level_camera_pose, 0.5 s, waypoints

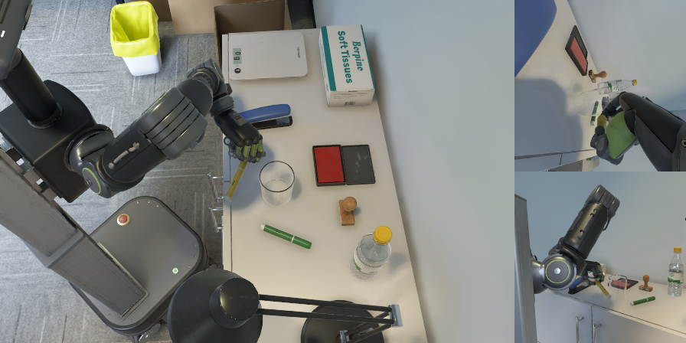R -57 921 524, -10 80 -59, 86 -22 -45, 6, tips 18 35 97, 21 64 97, 6 50 63, -12 46 58, -25 44 52. Camera 1793, -3 88 48, 100 3 0
R486730381490580441586478455006t500500500i500500500m500500500r500500500l500500500

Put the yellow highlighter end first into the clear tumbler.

R494720380493586449562464430000t500502499i501497499m500500501r500501500l500501501
